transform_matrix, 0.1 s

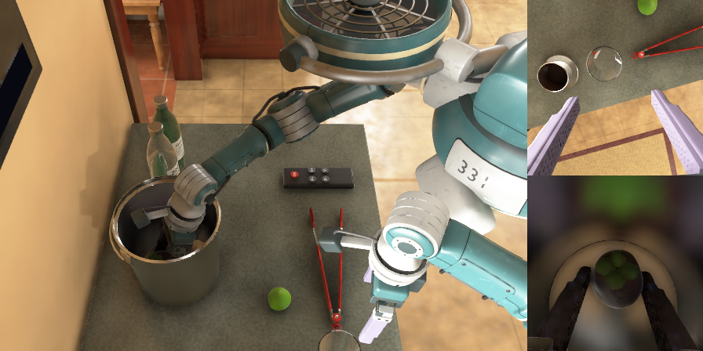R 463 -398 32, 37 -15 -92, -45 -89 -3, 54. L 350 -18 248, -2 -10 -99, -82 -57 7, 80. Camera 703 122 946, -46 -46 -76, -71 71 0
right matrix: 0.816 -0.448 0.366 0.463 -0.423 -0.893 -0.151 -0.398 0.395 -0.032 -0.918 0.032; gripper: 0.054
left matrix: 0.571 -0.821 -0.017 0.350 -0.818 -0.567 -0.101 -0.018 0.073 0.072 -0.995 0.248; gripper: 0.080

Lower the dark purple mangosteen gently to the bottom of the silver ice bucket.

right matrix: 0.815 -0.448 0.366 0.463 -0.423 -0.893 -0.152 -0.398 0.395 -0.031 -0.918 0.029; gripper: 0.048
left matrix: 0.571 -0.821 -0.017 0.350 -0.817 -0.567 -0.101 -0.018 0.073 0.072 -0.995 0.248
